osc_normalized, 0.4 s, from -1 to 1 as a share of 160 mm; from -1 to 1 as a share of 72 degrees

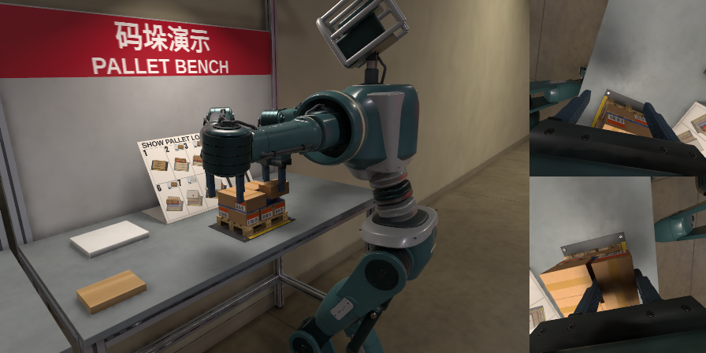R 283 127 128, 0 0 -100, -99 13 0, 54. L 300 330 150, 0 0 -100, 100 5 0, 91. Base. Camera -344 981 444, 59 -76 -26, -79 -61 -4

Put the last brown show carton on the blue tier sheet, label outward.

[-0.001, 0.024, -0.108, 0.000, 0.000, 0.000, 0.12, 0.000, 0.000, 0.000, 0.000, 0.000, 0.000, -0.66, 0.000, 0.000, 0.000]
